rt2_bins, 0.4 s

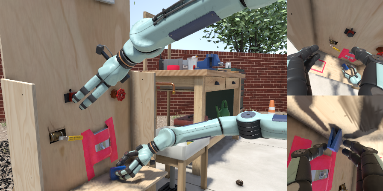R 976 -56 47, 68 47 -56, -69 68 -27, 46, tips 0 -35 176, 15 34 178, -15 33 178. L 861 220 433, 84 -2 -55, 26 -87 42, 100, tips 0 63 177, 15 -60 178, -15 -60 178. Camera 299 706 477, 58 -81 -7, -81 -58 1

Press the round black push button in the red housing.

0 99 95 164 128 128 128 178 128 128 128 128 128 128 128 128 128 128 128 128 128 128 128 87 128 128 128 128 128 128 128 128 128
